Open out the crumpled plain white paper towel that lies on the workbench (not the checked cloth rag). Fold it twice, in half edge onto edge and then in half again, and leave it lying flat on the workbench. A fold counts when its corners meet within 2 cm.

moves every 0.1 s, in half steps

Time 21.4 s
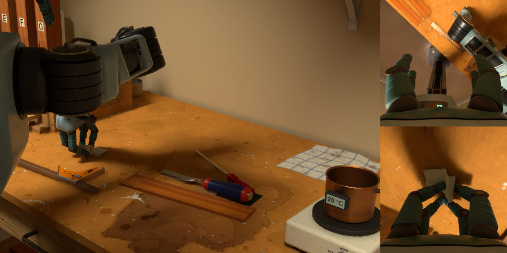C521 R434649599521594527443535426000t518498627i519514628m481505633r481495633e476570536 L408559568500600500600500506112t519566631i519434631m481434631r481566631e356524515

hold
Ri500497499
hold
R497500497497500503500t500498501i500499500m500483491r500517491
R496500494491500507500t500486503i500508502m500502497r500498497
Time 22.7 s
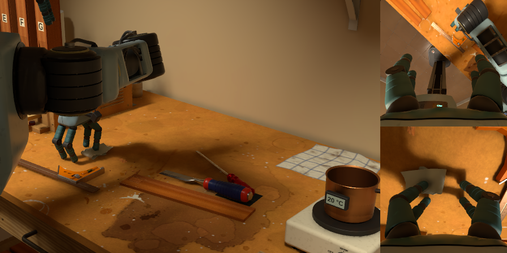C521 R432649596506600507440509421057t518464631i519538631m481542630r481464631e476573536 L408559568500600500600500506112t519566631i519434631m481434631r481566631e356524515

R491502488485500514500m500496501
Ri500502500m500493501
Ri500496500m500493501
Ri500494500
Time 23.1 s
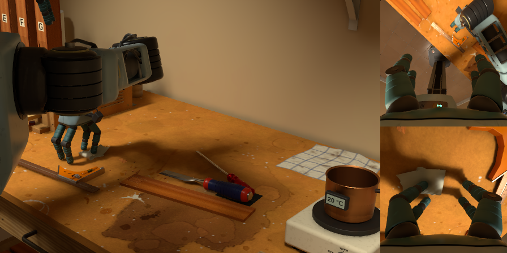C521 R431650595500600500439500420061t518464631i519542631m481538631r481464631e475574536 L408559568500600500600500506112t519566631i519434631m481434631r481566631e356524515

Ri500494500
Ri500496500
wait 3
R501500498
hold
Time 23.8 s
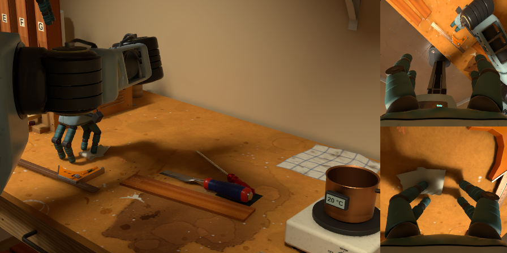C521 R431650595500600500439500421055t518464631i519536631m481536631r481464631e476574536 L408559568500600500600500506112t519566631i519434631m481434631r481566631e356524515

hold
hold
R499478497t500506500i500494500m500494500r500506500
R499458496501496498500t500512500i500488500m500488500r500512500
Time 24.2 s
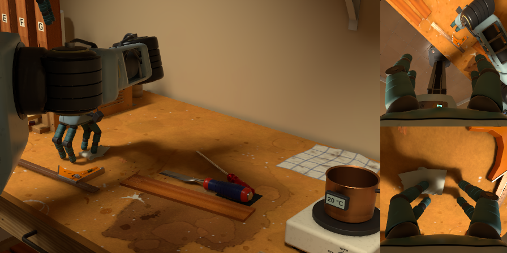C521 R431649595500600500439500421050t518467631i519534631m481534631r481467631e476574536 L408559568500600500600500506112t519566631i519434631m481434631r481566631e356524515

R498448493500480500500t500512500i500488500m500488500r500512500
R498452487500460500500t500512500i500488500m500488500r500512500
R497460484500436500500t500502500i500496499m500497500r500503500
R498468482500418500500t500509497i500485495m500486496r500514496
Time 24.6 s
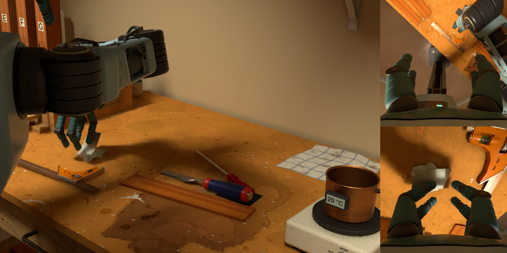C521 R431641593500600500460500408027t518479631i519522631m481522631r481478631e478570535 L408559568500600500600500506112t519566631i519434631m481434631r481566631e356524515

R496474482500408500500t500504500i500495500m500495500r500505500
R499476480500404500500
R499476480500402500500t500505499i500492498m500491498r500508498
R497476478501402498500t500499500i500501500m500501500r500499500e510484497
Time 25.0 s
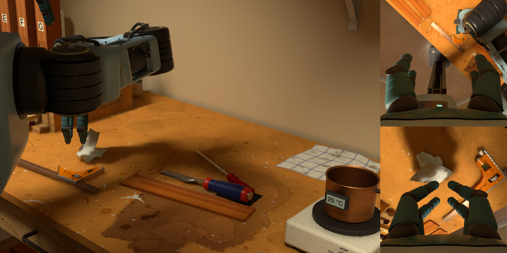C521 R431637591500600500514500401011t518485630i519513630m481513630r481487630e481569534 L408559568500600500600500506112t519566631i519434631m481434631r481566631e356524515

R497476478501402498500t500499501i500502501m500502501r500498501
R497476478500402500500
R497476480498402499500m500502501
R499478480498408499500
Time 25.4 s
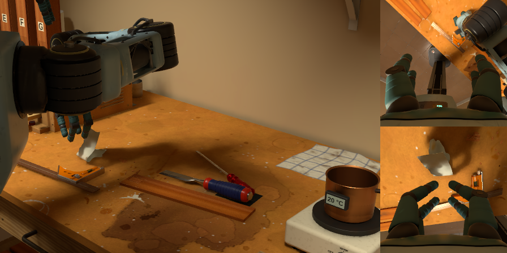C521 R431633588500600500564500423017t518483631i519517631m481517631r481483631e483566533 L408559568500600500600500506112t519566631i519434631m481434631r481566631e356523515

R499484485500434500500
R499492491500464500500
R498496495
hold
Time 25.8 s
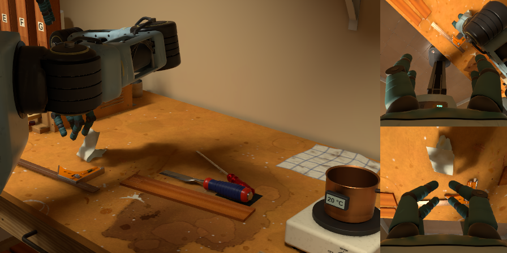C521 R431632586500600500580500439017t518483631i519517631m481517631r481483631e485566533 L408559568500600500600500506112t519566631i519434631m481434631r481566631e356523515

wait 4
R497498497
hold
hold
R505516510500514500500
R513532524500528500500
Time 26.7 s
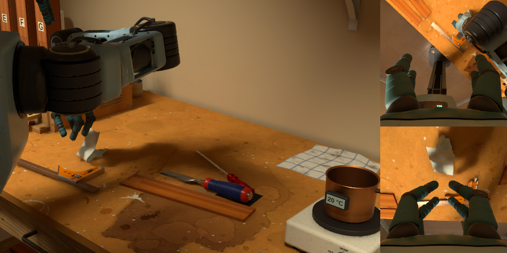C521 R431633587500600500577500437017t518483631i519517631m481517631r481483631e484566533 L408559568500600500600500506112t519566631i519434631m481434631r481566631e356523515

R522546533500528500500
R528548535
R529546532
R525546526
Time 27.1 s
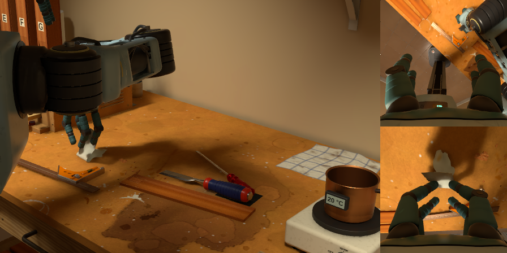C521 R435641593500600499571500429017t518483631i519517631m481517631r481483631e482570534 L408559568500600500600500506112t519566631i519434631m481434631r481566631e356523515

R519542518
R514540514
R510536508
R505534504
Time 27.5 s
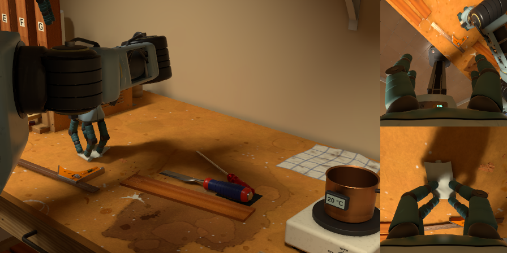C521 R438648596500600499571500429017t518483631i519517631m481517631r481483631e480573534 L408559568500600500600500506112t519566631i519434631m481434631r481566631e356523515

R502522501
hold
R501504498
hold
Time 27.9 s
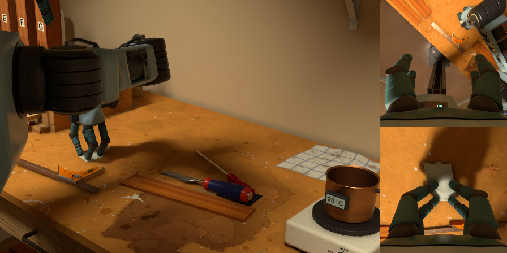C521 R438650596500600500571500429017t518483631i519517631m481517631r481483631e479574534 L408559568500600500600500506112t519566631i519434631m481434631r481566631e356523515

hold
R501486498t500493500i500506500m500506500r500494500
R501468498t500491500i500508500m500509500r500491500
R498452499i500508500
R499444497500498500500t500498500i500503500m500503500r500497500
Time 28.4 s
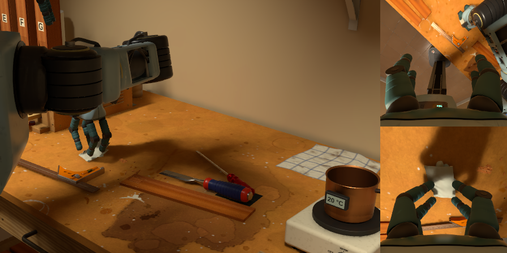C521 R439645596500600500571500429032t518475631i519524631m481524631r481476631e480573534 L409559568500600500600500506112t519566631i519434631m481434631r481566631e356523515

R498446499500488500500
R501452503500480500500m500499500
R501466504500480500500t500501500
hold
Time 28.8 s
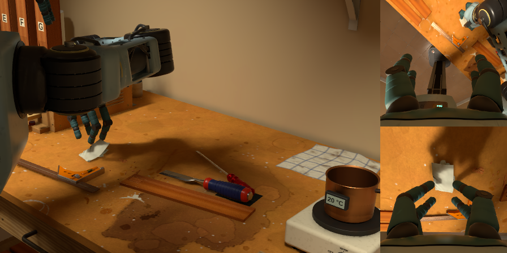C521 R439638597500600500577500436031t518476631i519524631m481524631r481476631e481570534 L408559568500600500600500506112t519566631i519434631m481434631r481566631e356523515

hold
hold
hold
R498518495
R497536497
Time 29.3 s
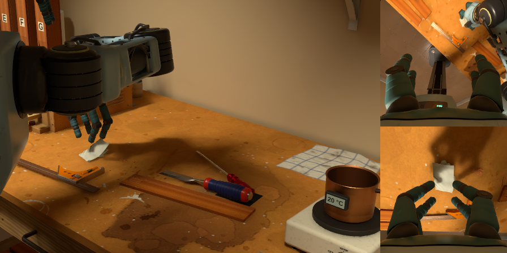C521 R439638597500600500578500437031t518476631i519524631m481524631r481476631e481569534 L408559568500600500600500506112t519566631i519434631m481434631r481566631e356523515

R499548497
R500544500
R500538500
R501532498
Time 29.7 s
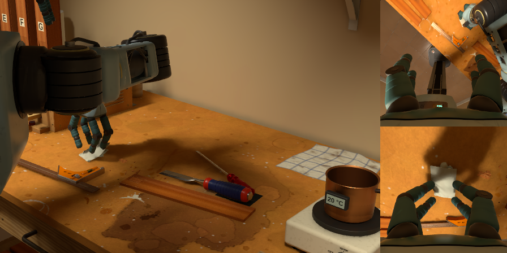C521 R439646597500600500577500437031t518476631i519524631m481524631r481476631e480573534 L408559568500600500600500506112t519566631i519434631m481434631r481566631e356523515

R501528498
R501522498
R499516497
hold
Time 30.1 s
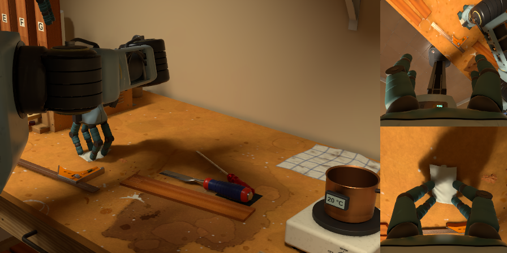C521 R439650597500600500577500437031t518477631i519524631m481524631r481476631e479575534 L408559568500600500600500506112t519566631i519434631m481434631r481566631e356523515

hold
hold
Rt500505500i500495500m500496500r500505500
hold
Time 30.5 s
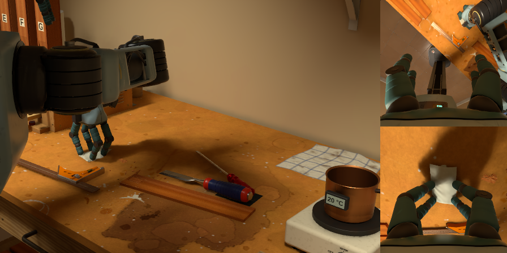C521 R439650597500600500577500437028t518478631i519522631m481522631r481478631e479575535 L408559568500600500600500506112t519566631i519434631m481434631r481566631e356523515

Rt500505500m500496500r500505500
Rt500505500i500495500m500496500r500505500
Rt500506500i500495500m500496500r500505500
Rt500506500i500495500m500496500r500505500
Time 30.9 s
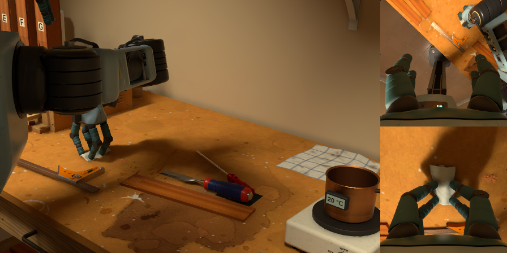C521 R439650597500600500578500437018t518483631i519518631m481519631r481483631e479575535 L408559568500600500600500506112t519566631i519434631m481434631r481566631e356523515

Rt500506500i500495500m500496500r500505500
Rt500506500i500495500m500496500r500506500
Rt500506500i500495500m500496501r500506500
Rt500507500i500494500m500501501r500506500
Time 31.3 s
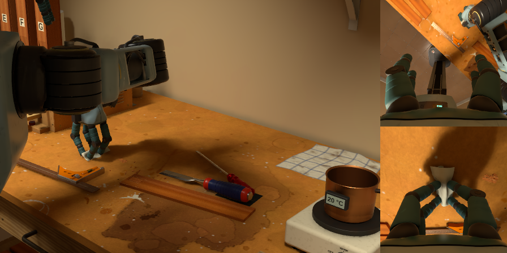C521 R439650597500600501578501437008t518489632i519514631m481515631r481489632e479575534 L408559568500600500600500506112t519566631i519434631m481434631r481566631e356523515

Rt500507499i500494500m500502500r500506500
Rt500507500i500494500r500506500
Rt500507500i500494500r500506500
Rt500506499i500494499r500506499
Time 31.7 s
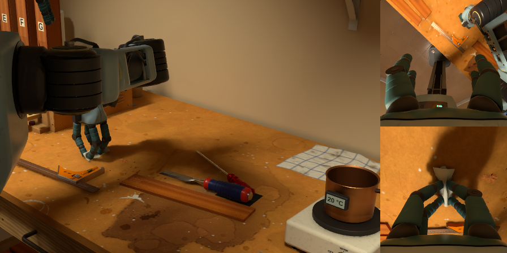C521 R439650597500600501577501437000t518495633i519510632m481517631r481495632e479575534 L408559568500600500600500506112t519566631i519434631m481434631r481566631e356523515

Ri500492499r500506499
Rt500511495i500485493m500487496r500513494
Rt500519490i500473485m500475489r500522486
Rt500525484i500464476m500467482r500528478
hold
R499500497i500465477
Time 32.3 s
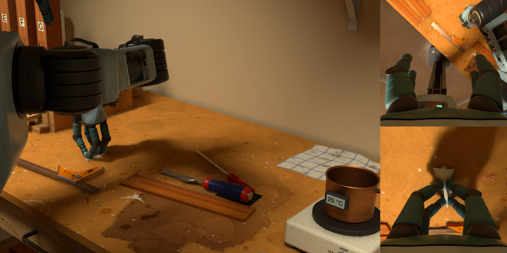C521 R439650597500600500577500437000t518495632i519509632m481515631r481499630e479575535 L408559568500600500600500506112t519566631i519434631m481434631r481566631e356523515

R499494497
hold
hold
hold
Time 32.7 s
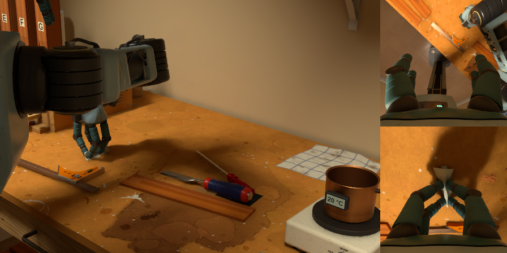C521 R439649598500600500577500437000t518495632i519509632m481515631r481499630e479575534 L408559568500600500600500506112t519566631i519434631m481434631r481566631e356523515

hold
hold
hold
R499496497t500521487i500469480m500472484r500524482
R499494497t500506494i500485491m500485493r500507493
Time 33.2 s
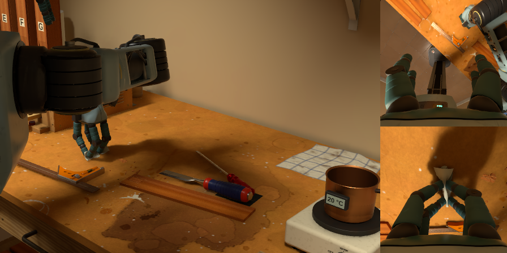C521 R439649597500600500578500437000t518495632i519509632m481514631r481499630e479574534 L408559568500600500600500506112t519566631i519434631m481434631r481566631e356523515

R499488497t500489498i500506498m500502499r500486500
R499482497t500486499i500514500m500509501r500479501
R499468497t500482501i500517501m500512502r500477502
R501458498t500489501i500511501m500509502r500486501
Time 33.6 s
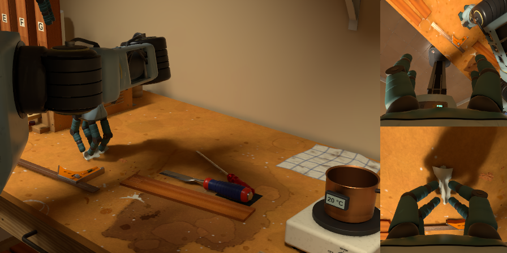C521 R439647597500600500577500437021t518481631i519519631m481520631r481482631e480573534 L408559568500600500600500506112t519566631i519434631m481434631r481566631e356523515

R503450503t500496500m500504500r500495500
R506450506i500501500m500501500
R504464506
hold
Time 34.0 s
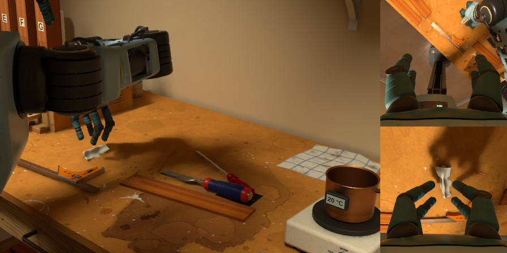C521 R440639598499600500577501437030t518477631i519523631m481523631r481476631e481570534 L408559568500600500600500506112t519566631i519434631m481434631r481566631e356523515

R498492499
hold
hold
hold
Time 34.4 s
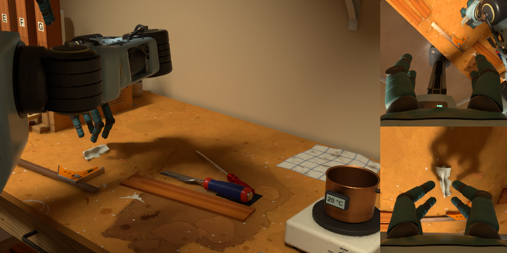C521 R440638599500600500577500437030t518477631i519523631m481523631r481476631e480570534 L408559568500600500600500506112t519566631i519434631m481434631r481566631e356523515

R505514508500504500500t500502500i500496499m500497499r500503499
R511530517500506500500t500508498i500486496m500487496r500513496
R512542519501506498500t500502500i500495499m500495499r500504499
R509542516501504498500t500508497i500487496m500487496r500513496
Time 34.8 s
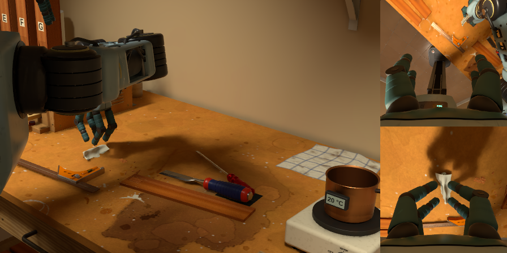C521 R442643601500600500576500435017t518482630i519515629m481516629r481484629e478572535 L408559568500600500600500506112t519566631i519434631m481434631r481566631e356523515

R505538508t500501500i500499500m500499500r500501500
R503534503t500498501i500505502m500505502r500496502
R501528498r500493503
R499524497
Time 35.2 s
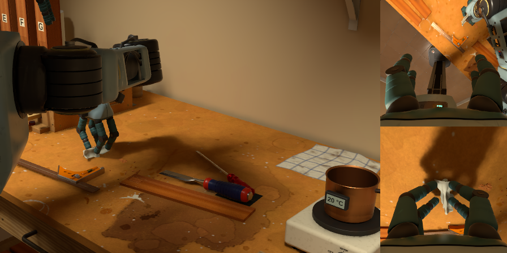C521 R442649602500600499575500434020t518481631i519518631m481518630r481482630e475575536 L408559568500600500600500506112t519566631i519434631m481434631r481566631e356523515

R499516497
hold
hold
hold
Ri500502501
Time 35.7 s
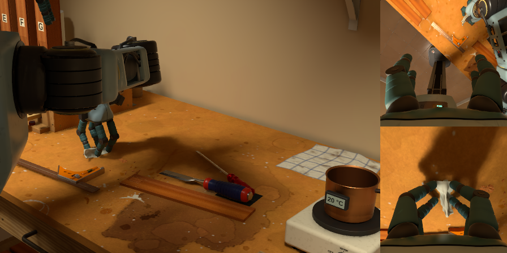C521 R442650602500600500575500434021t518481631i519519631m481519631r481481631e475576536 L408559568500600500600500506112t519566631i519434631m481434631r481566631e356523515

Rm500501501
Rt500504500i500496500m500496500r500504500
hold
Rt500504500i500496500m500496500r500504500
Rt500504500i500496500m500496500r500504500
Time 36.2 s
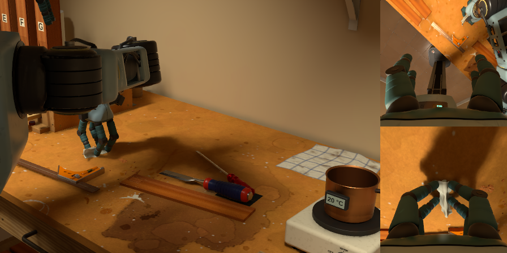C521 R442650602500600500575500434014t518484631i519515631m481516631r481484631e475576536 L408559568500600500600500506112t519566631i519434631m481434631r481566631e356523515

Rt500504500i500496500m500496500r500504500
Rt500504500r500504500
Rt500504500i500496500m500496500r500504500
Rt500504500r500504500
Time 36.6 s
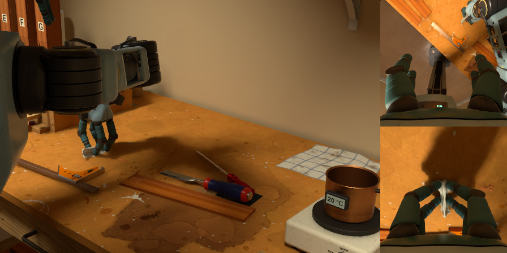C521 R442650603500600500575500434006t518489631i519512631m481512631r481488631e475576536 L408559568500600500600500506112t519566631i519434631m481434631r481566631e356523515

Rt500504500i500496500m500496500r500504500
Rt500505500m500496500r500499500
Rt500505500i500496500
Rt500505500i500496500m500496500
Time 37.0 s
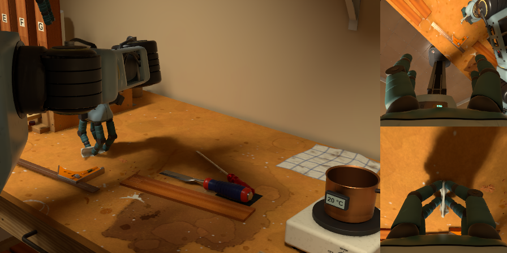C521 R442650603500600500575500434001t518493631i519509631m481508631r481488631e475576536 L408559568500600500600500506112t519566631i519434631m481434631r481566631e356523515

R501504496t500505500i500496500m500496500
Rt500506499i500495500m500496500
Rt500507499i500499499m500496500
Rt500503499i500499499m500495500
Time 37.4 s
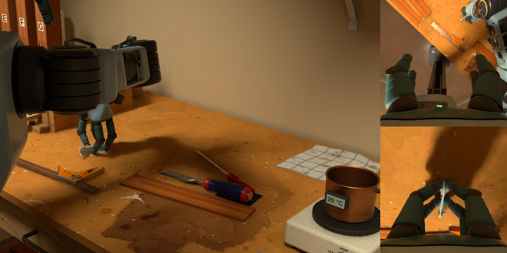C521 R442650603500600501576500434000t518494633i519510632m481505631r481487631e475576536 L408559568500600500600500506112t519566631i519434631m481434631r481566631e356523515

Rm500495500
Rt500511495i500485494m500489495r500512496
Rt500519490i500473486m500479486r500524488
Rt500525485i500465478m500471478r500533480
R501502496
R501496496m500471478
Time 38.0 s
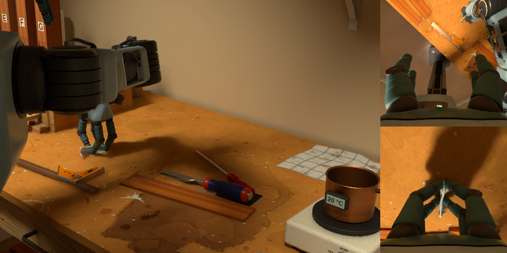C521 R442650603500600501576500434000t518494632i519510632m481503631r481488631e475576536 L408559568500600500600500506112t519566631i519434631m481434631r481566631e356523515

R501494496
hold
R499494496
hold
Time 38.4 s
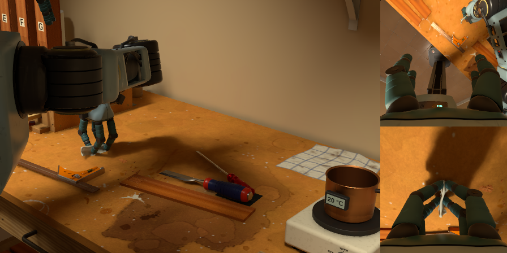C521 R443649603500600500575500434000t518494632i519510632m481503631r481488631e475575536 L409559568500600500600500506112t519566631i519434631m481434631r481566631e356523515

hold
hold
hold
R499496497t500524485i500466478
R499494497t500515491i500476486m500481487r500523488
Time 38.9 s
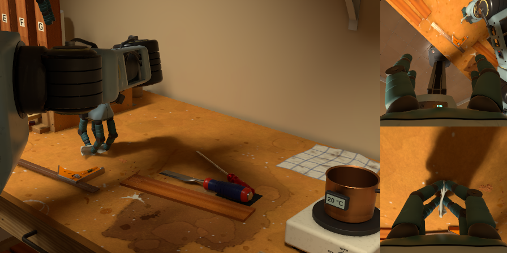C521 R443649603500600500575500434000t518494632i519510632m481503631r481488631e475575536 L408559568500600500600500506112t519566631i519434631m481434631r481566631e356523515

R499484497t500497497i500496496m500502497r500505497
R497476497t500484499i500512499m500518500r500491500
R496462494t500483500i500515501m500520501r500488501
R493454489t500486500i500515501m500518501r500487501
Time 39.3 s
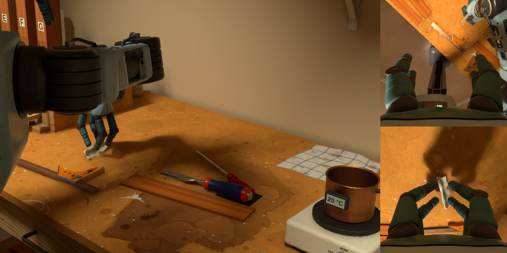C521 R442645602500600500575500434023t518479631i519519631m481519631r481481631e476574535 L408559568500600500600500506112t519566631i519434631m481434631r481566631e356523515

R488452481500496500500t500495500i500507500m500508500r500494500
R482456472500494500500i500502500r500498500e515474499
R484470475
hold
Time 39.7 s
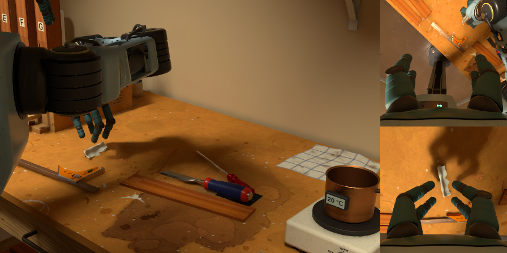C521 R440639599500600501577500436030t518477631i519523631m481524631r481477631e480570535 L408559568500600500600500506112t519566631i519434631m481434631r481566631e356524515

hold
hold
hold
R488512509504486506500
R478526520507476509500
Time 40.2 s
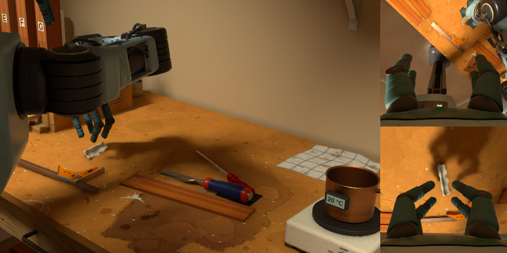C521 R440639599500600500578501437030t518477631i519523631m481523631r481477631e480569535 L408559568500600500600500506112t519566631i519434631m481434631r481566631e356524515

R474534525507474511500
R475534521505482508500
R478530515
R477524511
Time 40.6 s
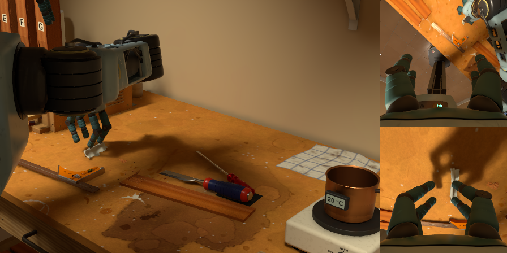C521 R436644603494600503585506447030t518477631i519523631m481524631r481477631e475573536 L408559568500600500600500506112t519566631i519434631m481434631r481566631e356524515

R477520511
R475518510
R478520509
R480520508
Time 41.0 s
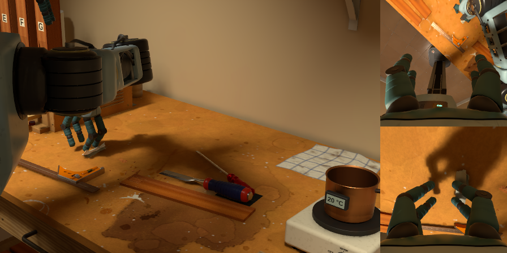C521 R432648605494600503585507447030t518477631i519523631m481523631r481477631e470576537 L408559568500600500600500506112t519566631i519434631m481434631r481566631e356524515

hold
R494506500
hold
hold
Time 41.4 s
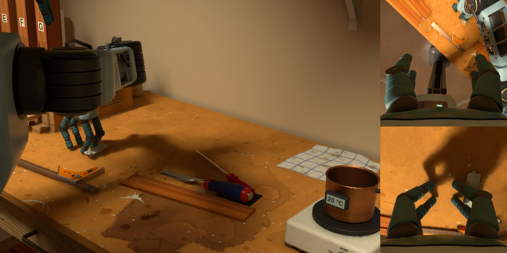C521 R431650606494600503585507447030t518477631i519523631m481523631r481477631e467577537 L408559568500600500600500506112t519566631i519434631m481434631r481566631e357524515

hold
hold
R499484497i500501500
R499466497
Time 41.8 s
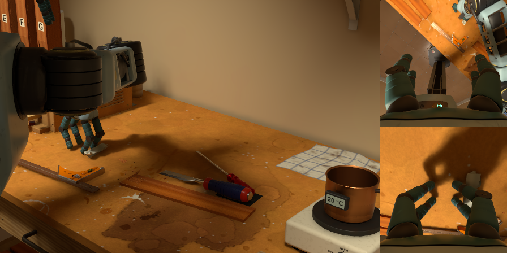C521 R431649606494600503585507447030t518477631i519523631m481523631r481477631e467576537 L408559568500600500600500506112t519566631i519434631m481434631r481566631e357524515

R503450492500500500500
R509446486499500497500
R523448470496500492500
R536454460493500489500
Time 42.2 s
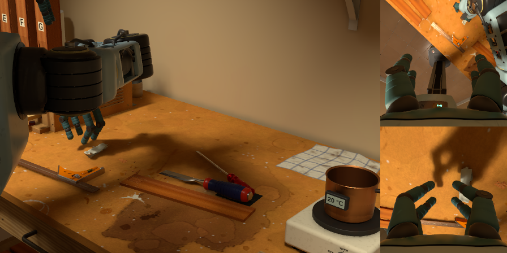C521 R432642605495600503585506447030t518477631i519524631m481523631r481477631e472572537 L408559568500600500600500506112t519566631i519434631m481434631r481566631e356524515

R532470465493500489500
R519484477
hold
hold
